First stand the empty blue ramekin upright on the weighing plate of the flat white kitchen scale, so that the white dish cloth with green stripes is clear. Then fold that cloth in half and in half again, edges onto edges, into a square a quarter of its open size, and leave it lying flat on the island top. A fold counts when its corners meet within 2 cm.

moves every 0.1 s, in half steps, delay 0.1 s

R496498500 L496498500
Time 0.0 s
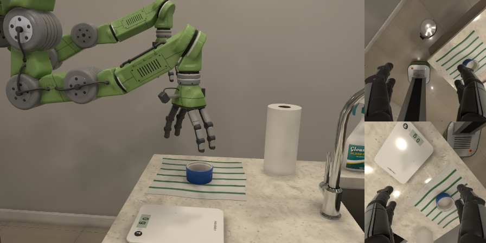C514 R505565460500600500437500578126t518426647i518574647m482574647r482426647e434529472 L481536573500600500563500423126t518574647i518426647m482426647r482574647e407496564

R499496513500502500500t500506500i500494500m500494500r500506500
R504494530500506500500t500512500i500489500m500489500r500511500
R510492555500512500500t500505501i500493502m500493502r500507502
R516490580500518500500t500514503i500478504m500478504r500522504
R519488597501522498500t500500499i500498499m500498499r500502499
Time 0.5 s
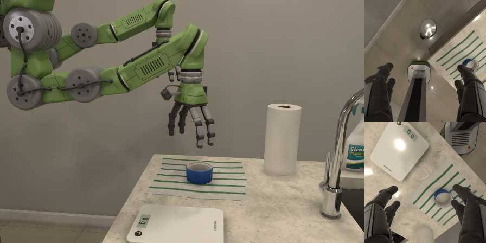C514 R507564468499600500442500581115t518435647i518565648m482565648r482435648e435529474 L481535573500600500563500423126t518574647i518426647m482426647r482574647e407496564

R520486604501522498500i500501498m500501498r500499498
R519486601501522498500t500497498i500507497m500507497r500493497
R517486596501522498500t500506501i500492500m500492500r500508500
R514490579503518499500t500519502i500472501m500472501r500528501
R509492557503512499500t500500499i500502499m500502499r500498499
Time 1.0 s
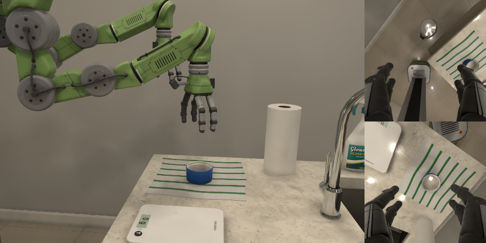C514 R513561494500600499459501591101t518440648i518557648m482557648r482443648e440526483 L481536573500600500563500423126t518574647i518426647m482426647r482574647e407496564

R503494532
R499496513500502500500t500489498i500517498m500517498r500483498
hold
hold
hold
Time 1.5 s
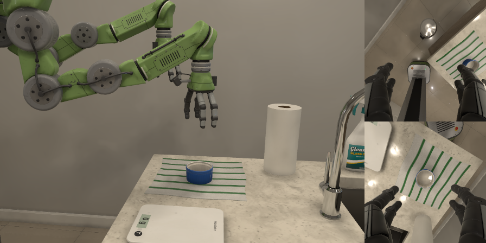C514 R514560499500600500463500593107t518438646i518561647m482561647r482439647e443525487 L481535573500600500563500423126t518574647i518426647m482426647r482574647e407496564

hold
hold
R494496499
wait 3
L496500500
R497506501e502508501 L496508500e504510502
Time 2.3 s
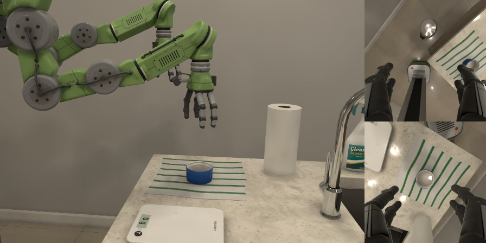C514 R514560499500600500463500593108t518438646i518562647m482562647r482438647e443525487 L481535573500600500563500423126t518574647i518426647m482426647r482574647e407496564

R496520500e502522501 L496522500e504524502
R496536500e502540501 L496538500e502538501
R497548501e502552501 L496548500e502550501
R497554501e502556501 L496554500e502554501
R496552500e502554501 L496552500e502552501
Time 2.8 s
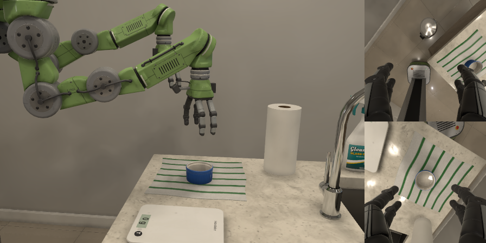C514 R514567499500600500463500593108t518438646i518562647m482562647r482438647e443532487 L481543573500600500563500423126t518574647i518426647m482426647r482574647e407503564

R496546500e502550501 L496546500e504548502
R496544500e502548501 L496544500e504548502
R496544500e504548502 L496546500e504548502
R497544501e504546502 L496544500e504546502
R498542499e504546500 L496542500e504544502
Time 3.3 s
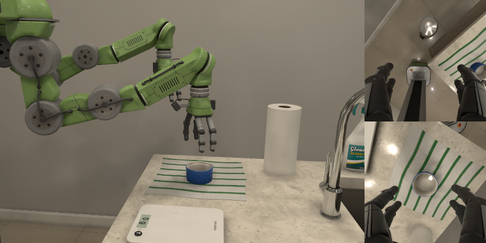C514 R514581499500600500463500593108t518438646i518562647m482562647r482438647e442545487 L481556573500600500563500423126t518574647i518426647m482426647r482574647e407516564

R498536499e503540499 L496536500e504538502
R496524500e504528500 L496524500e504528500
Re502512501 L496508500e504512502
Re504504500 Le504504502
hold
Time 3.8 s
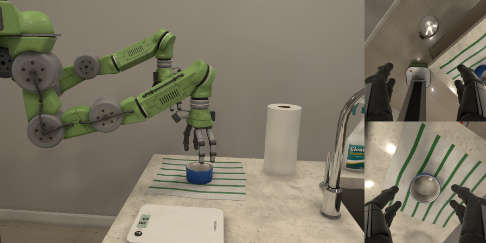C514 R514589499500600500463500593108t518438646i518562647m482562647r482438647e442553487 L481564573500600500563500423126t518574647i518426647m482426647r482574647e407524564

hold
hold
R500514500
R500530500e502520501
R502548501e496524498
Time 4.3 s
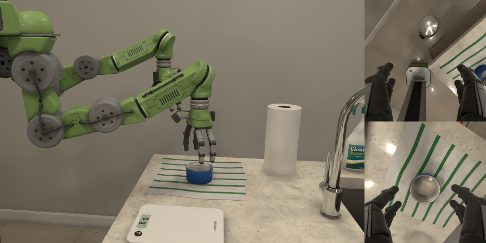C514 R514589499500600500463500593108t518438646i518562647m482562647r482438647e443554487 L481564573500600500563500423126t518574647i518426647m482426647r482574647e408524564

R502558501e496528500 Le504498502
R502558501
R500548500e495526497
R497534501
R496528500
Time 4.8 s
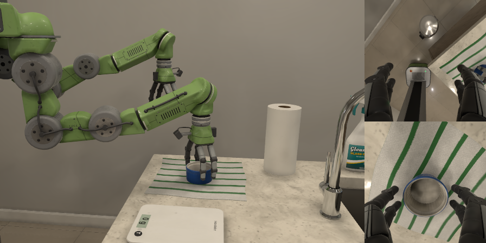C514 R515603499499600500463500593108t518438646i518562647m482562647r482438647e442561486 L481564573500600500563500423126t518574647i518426647m482426647r482574647e407524564

hold
R497502501
hold
Rt500505500i500497500m500497500r500503500
Rt500510500i500492500m500492500r500508500
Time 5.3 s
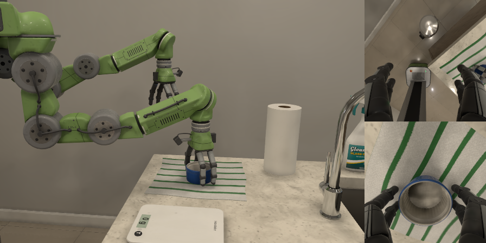C514 R515607500500600500463500593108t518438646i518562647m482562647r482438647e441563486 L481564573500600500563500423126t518574647i518426647m482426647r482574647e407524564

Rt500513500i500488500m500488500r500512500
Ri500488500m500488500r500512500
Ri500488500m500488500r500512500
Rt500503500i500490500m500490500r500510500
Rt500504500i500495500m500495500r500505500
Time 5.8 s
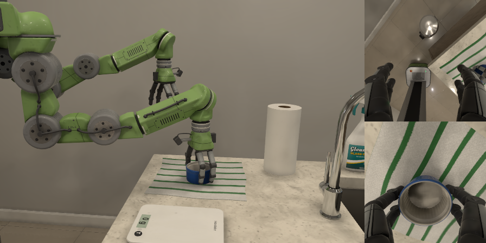C514 R515607500500600500463500593081t518451646i518548647m482548647r482452647e441563486 L481564573500600500563500423126t518574647i518426647m482426647r482574647e407524564

Rt500506500i500501500m500501500r500500501
Rt500499500i500495500m500495500r500506500
Rt500506501i500482499m500482499r500517499
Rt500513500i500470496m500471496r500528496
Rt500517499i500470495m500470495r500531495
Rm500472495
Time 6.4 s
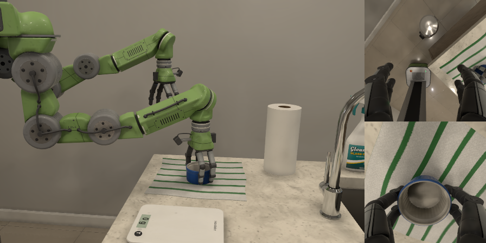C514 R515607500500600500463500593075t519453647i518544647m482542647r482454647e441563486 L481564573500600500563500423126t518574647i518426647m482426647r482574647e407524564

hold
hold
R496478498
R497456497
R496432485501502498500
R490422469500504500500
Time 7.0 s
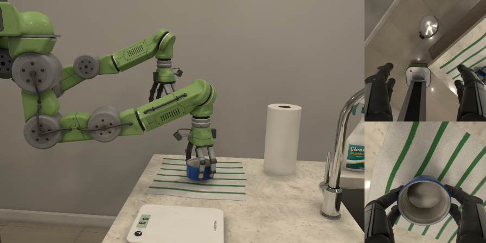C514 R515602499500600500463500593074t519454647i518544647m482542647r482455647e441561486 L481564573500600500563500423126t518574647i518426647m482426647r482574647e407524564

R485442438500508500500
R481474408500512500500
R480498391500512500500
R480500390500512500500
R480502391499514502500
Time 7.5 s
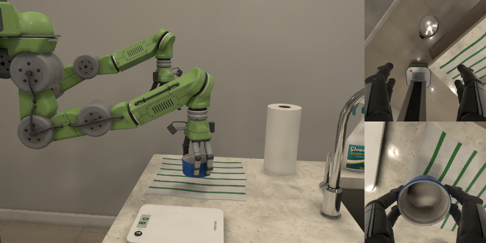C514 R512593479501600501471500596074t519454647i518544647m482542647r482455647e438554480 L481564573500600500563500423126t518574647i518426647m482426647r482574647e407524564

R479502393499514502500
R477504392498512499500
R478504391498512499500
R478502391498514499500
R480500391500514500500 L496498500
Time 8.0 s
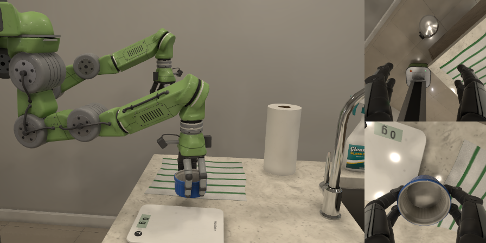C514 R507595451500600501482499598074t519454647i518544647m482542647r482455647e435555470 L481564573500600500563500423126t518574647i518426647m482426647r482574647e407524564

R481502399499512502500
R481502408497510501500
R484500429498508499500
R489498453498506499500
R493496477498504499500
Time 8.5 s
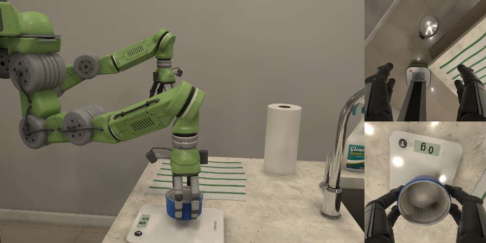C514 R503596428500600501491499600074t519454647i518544647m482542647r482455647e436555460 L481564573500600500563500423126t518574647i518426647m482426647r482574647e407524564

hold
hold
hold
R497512501 Lt500497500i500503500m500503500r500497500
R498528499 Lt500492500i500509500m500509500r500491500
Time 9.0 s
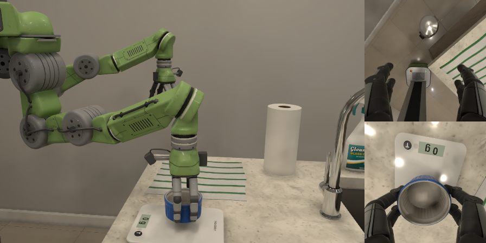C514 R503596426500600500493500600074t519454647i518544647m482542647r482455647e436555459 L481564573500600500563500423126t518574647i518426647m482426647r482574647e407524564

R496532500 Lt500488500i500512500m500512500r500488500
R496524500 Lt500489500i500511500m500511500r500489500
R497518501 Lt500492500i500511500m500511500r500489500
R497514501 Lt500494500i500511500m500511500r500489500
Lt500495500i500511500m500511500r500489500
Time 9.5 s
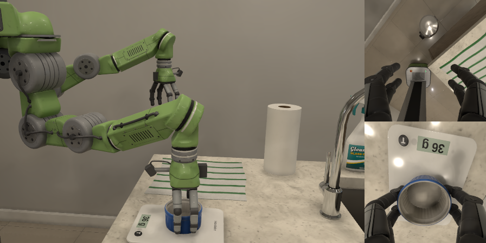C514 R503603426500600501493499600074t519454647i518544647m482542647r482455647e436560459 L481564573500600500563500423104t518560647i518440647m482440647r482560647e407524564

R496508500t499512499i500478497m500479497r500523497 Lt500495500i500511500m500511500r500489500
Rt500504500i500493500m500493500r500508500 Lt500493500i500511500m500511500r500489500
Rt500499500i500501500m500501500r500499500 Lt500492500i500511500m500511500r500489500
Rt500499500i500501500m500501500r500499500 Lt500491500i500512500m500512500r500488500
Rt500498500i500502500m500502500r500498500 Lt500491500i500510500m500510500r500490500
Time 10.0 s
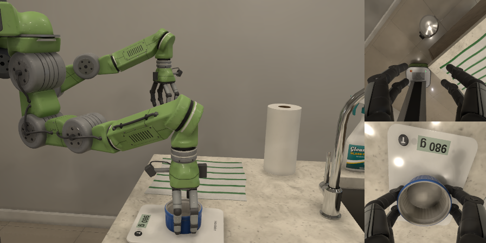C514 R503603426501600500493500600077t519452647i518545647m482544647r482453647e436560459 L481564573500600500563500423075t518549647i518458647m482458647r482542647e408524564

Rt500498500i500502500m500502500r500498500 Lt500491500i500505500m500505500r500495500
Rt500495500i500507500m500507500r500495500 Lt500492500i500504500m500504500r500496500
Rt500491500i500511500m500512500r500489500 Lt500498500i500502500m500502500r500498500
Rt500493500i500509500 Lt500496499i500510498m500510498r500490498
R497498501r500495500 Lt500498500i500501500m500501500r500499500
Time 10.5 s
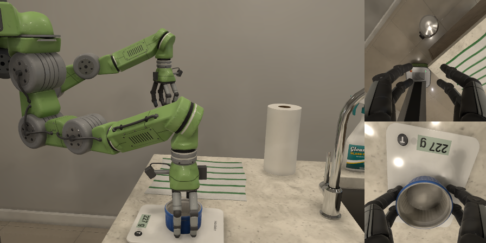C514 R503604426500600500493500600089t519447647i518552647m482550647r482448647e435561459 L481564573500600500563500423056t518538647i518466647m482466647r482534647e407524564

Lt500495500i500499500m500499500r500501500
Lt500496500
hold
hold
hold
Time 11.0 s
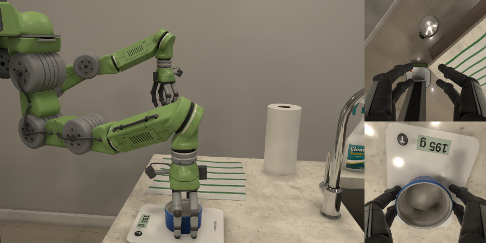C514 R503604426500600500493500600097t519443647i518556647m482557647r482443647e435561459 L481564573500600500563500423050t518533647i518467647m482467647r482533647e407524564

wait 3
L493498501
hold
L494498499
hold
hold
R497478501 L496498500
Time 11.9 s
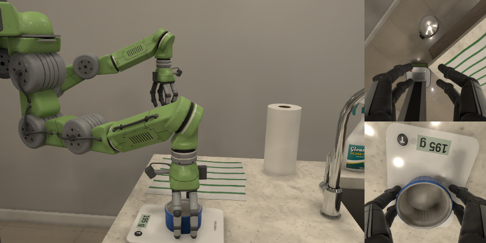C514 R503604426500600500493500600097t519443647i518556647m482557647r482443647e435561459 L481564573500600500563500423050t518533646i518467647m482467647r482533647e407524564

R497454501t500504500i500498500m500498500r500502500
R501424507t500506500i500496500m500496500r500504500
R506412520500502500500t500508500i500493500m500493500r500507500 L496500498
R520432551500506500500t500510500i500488500m500489500r500511500 L496506489501506498500
R537466581500510500500i500488500m500489500r500511500 L498516475501514498500
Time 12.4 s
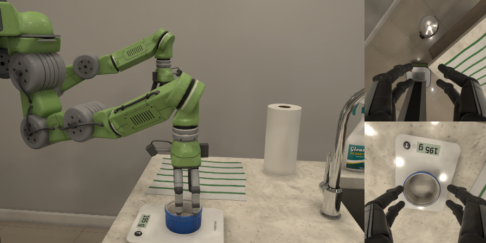C514 R504591427501600500493500600089t519448647i518553647m482553647r482446647e437552460 L480564573500600500563500423050t518533646i518467647m482467647r482533647e407524564

R548490597500512500500t500506500i500488500m500489500r500511500 L500530458501524498500
R550500602501510498500t500504500i500488500m500488500r500512500 L503538446501532498500
R550506602501510498500t500504500i500495500m500489500r500511500 L503544435500536496500
R548506601502510496500t500506500i500495500m500495500r500505500e532502537 L502544433500536496500
R546506601502510496500t500504500i500497500m500496500r500504500e531488538 L500544434500536496500
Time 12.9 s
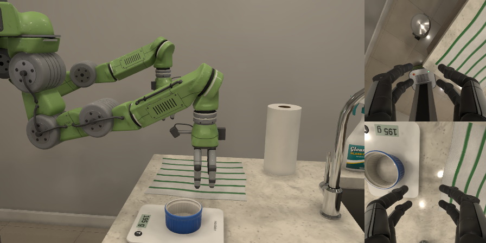C514 R517588454501600500503500600062t519459647i518536647m482535647r482464647e444551468 L482573560502600500542499409050t518533646i518467647m482467647r482533647e406531558

R547506603502510496500t500505500e533486537 L500544434502538496500
R548506601502510496500t500505500i500498500e541500539 L502546435502538496500e500518480
R548506601502510496500t500503499i500496499m500495499r500504499 L502546435500536496500
R549506600502510496500t500508498i500486497m500487497r500514497 L502544435500536496500
R547508599500510496500t500501500i500499500m500501500r500501500 L502546433500536496500
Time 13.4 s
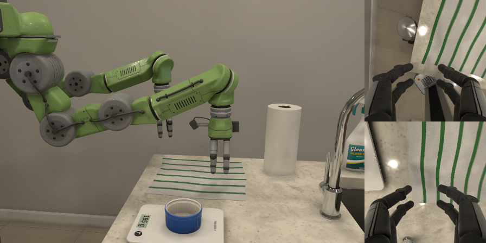C514 R530590480502600500512500599050t519466646i518532646m482531646r482468646e453549478 L483585543505600500510499400050t518533646i518467647m482467647r482533647e404538550

R544522591499508497500i500503501m500504501r500497501 L502550433500528496500
R536536579501504498500 L501552436499516497500
R525540556502502496500 L499544449501508498500
R515532535m500501500 L499532464
R506518516 L497516483
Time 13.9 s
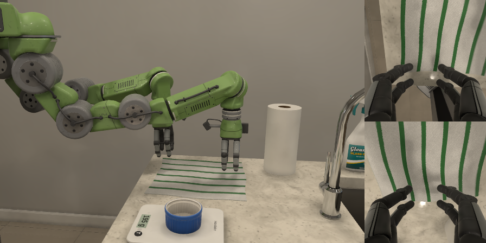C514 R540598500502600499517500598050t519467646i518533647m482533647r482468647e464552488 L485598527507600500492500400050t518533646i518467647m482467647r482533647e404546542

hold
hold
L497496501
hold
hold
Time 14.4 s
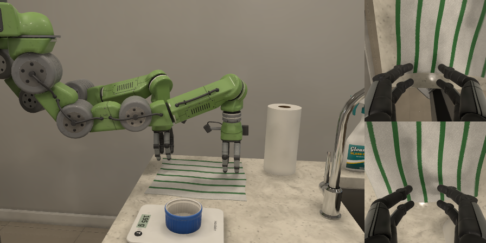C514 R541599501503600500517500599050t519467646i518533647m482533647r482467647e464553489 L485599526507600500492500400050t518533646i518467647m482467647r482533647e404547541

R498514499
R498530499
R496536500
R496532500
R496528500
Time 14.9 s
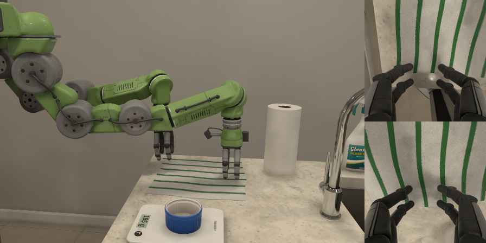C514 R541605501503600500517500599050t519467646i518533647m482533647r482467647e464556489 L485599526507600500492500400050t518533646i518467647m482467647r482533647e404547541

R497520501
R497510501
hold
R496506498
hold
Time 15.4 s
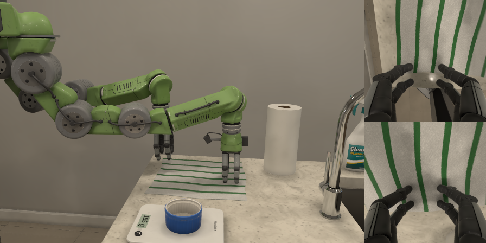C514 R541609501504600500517499599050t519467646i518532646m482533647r482467647e464559489 L484599526507600500492500400050t518533646i518467647m482467647r482533647e404547541

Rt500503500i500498500m500497500r500503500
Rt500505500i500495500m500495500r500505500
Rm500495500r500506500
Rt500505500m500494499r500506499
Rt500505500i500496500m500494499r500506499
Ri500496500m500495500r500505500
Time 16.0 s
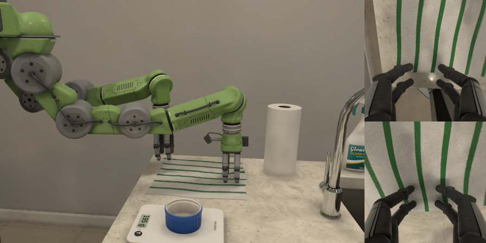C514 R541609501504600500517499599042t519472646i518529646m482527647r482473647e464558489 L485599526507600500492500400050t518533646i518467647m482467647r482533647e405547541

Rt500504500i500496500m500496500r500504500
Rt500504500i500496500m500496500r500504500
Rt500504500i500496500m500495500r500505500
Rt500504500i500496500
Rt500504500i500496500m500496500r500504500
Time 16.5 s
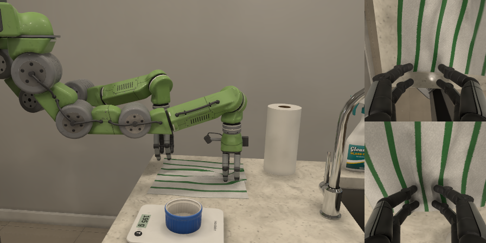C514 R541609501504600500517500599031t519477646i518524646m482520646r482480646e464558489 L485599526507600500492500400050t518533646i518467647m482467647r482533647e405547541

Rt500504500m500495500r500505500
Rt500504501i500496501r500505500
Rt500503501m500495500r500505500
Rt500504501i500496501m500495500r500505500
Rt500505500i500495500m500495500r500505500
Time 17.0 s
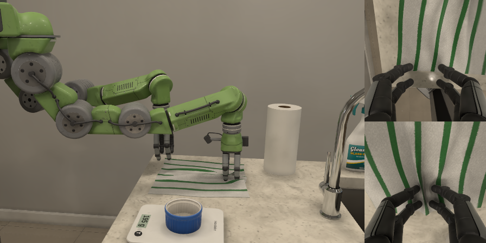C514 R541608501504600500517500599022t519483646i518520646m482515646r482486646e464558489 L485599526507600500492500400050t518533646i518467647m482467647r482533647e405547541

Rt500505500i500495500m500495500r500505500
Rt500505500i500495500m500495500r500505500
Rt500504500i500496500m500495500r500505500
Rt500504500i500496500m500495500r500505500
Rt500504501i500496501m500495500r500505500
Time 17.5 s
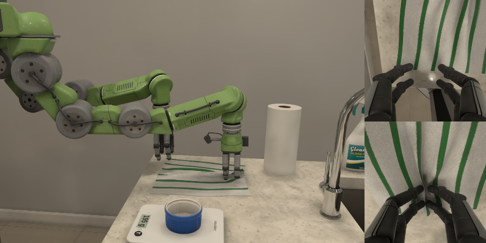C514 R541609501504600500517500599008t519490646i518514646m482509647r482492647e464558489 L485599526507600500492500400050t518533646i518467647m482467647r482533647e405547541

Rt500504500i500496500m500494499r500507499
Rt500504500i500496500m500498499r500502499
Rt500505500i500495500
hold
Rt500506497i500492496m500489495r500511495
Rt500517491i500475487m500473486r500527486
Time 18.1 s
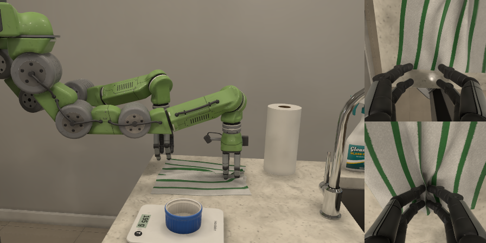C514 R541608501504600500517499599000t519494647i518511647m482508648r482492648e464558489 L484599526507600500492500400050t518533646i518467647m482467647r482533647e405547541

Rt500526482i500462475m500460473r500540473
R496506500t500529481i500459472m500457469r500543469 L498500499
R496500500504502502500 L500504485
R496494498507504503500m500459470 L503508464
R497492497515506505500r500543468 L507512442
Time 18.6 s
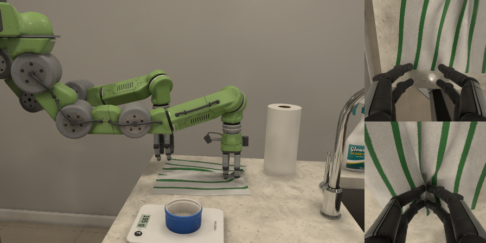C514 R541608501503600501518499598000t519495647i518510647m482506647r482493648e464558489 L485599525507600499492500400050t518533646i518467647m482467647r482533647e405547541

R495492496523510508500 L508514426
R496492494531512510500e516484470 L506518430
R498494495531514510500 L505518447
R498496495528514511500 L501518470
R497496497526512510500 L499522488
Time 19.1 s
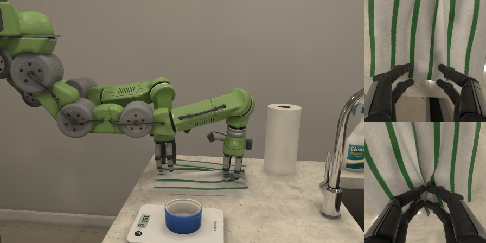C514 R541607500497598521527481594000t519495647i518510647m482505646r482492648e466556483 L488604509507600500492501400050t518533646i518467647m482467647r482533647e409544532

R496496498521508507500 L496524498
R496496498515506505500 L496520500
L496512500
hold
R496500500e503496499 Le502512501
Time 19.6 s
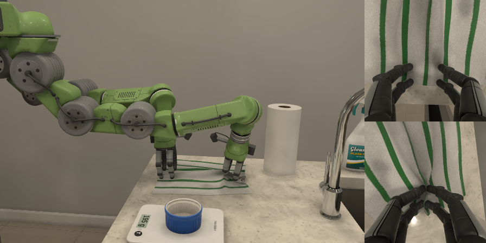C514 R541607500493593537535468588000t519495647i518510647m482505646r482492648e468555478 L488608507507600500492500400050t518533646i518467647m482467646r482533646e409545531

hold
hold
hold
Lt500497500i500503500m500502500r500498500
Lt500495500i500505500m500505500r500496500
Rt500528481
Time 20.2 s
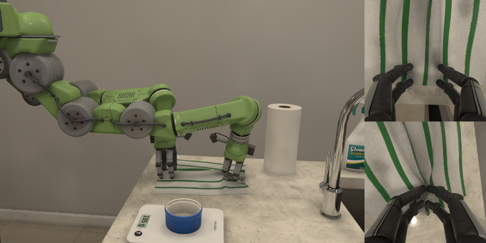C514 R541607500493593537535468588000t519495647i518510647m482505646r482492648e468555478 L488608507507600500492500400048t518532647i518468647m482467646r482532646e409546531

Lt500495500i500505500r500496500
Lt500495500i500505500m500504500r500496500
Lt500495500i500505500m500504501r500496501
Lt500495500i500505500r500496501
Lt500495500i500505500m500504501r500496501
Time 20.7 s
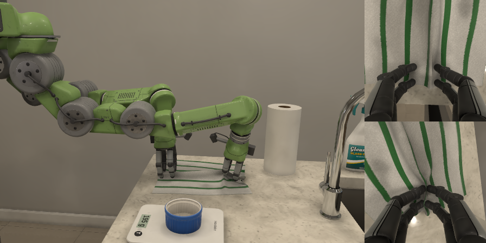C514 R541607500493593537535468588000t519495647i518510647m482505646r482492648e468555478 L488608507507600499492500400032t518524646i518476647m482472646r482527646e409546531

Lt500495500i500505500m500505500r500495500
Lt500495500i500505500m500505500r500495500
Lt500495500i500505500m500505500r500495500
Lt500495500i500505500m500505500r500495500
Lt500495500i500505500m500504500r500496500
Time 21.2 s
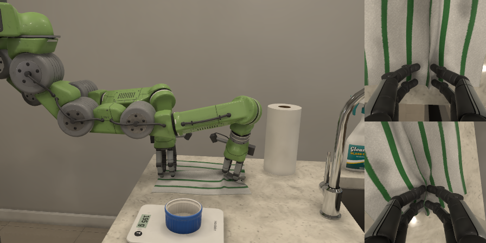C514 R541607500493593537535468588000t519495647i518510647m482505646r482492648e468555478 L488608507507600499492500400018t518516647i518483647m482478646r482521646e409546531

Lt500495500i500505500m500504500r500496500
Lt500495500i500505500m500504501r500496501
Lt500495500i500505500
Lt500495500i500505500m500504501r500496501
Lt500495500i500505500m500504500r500495500
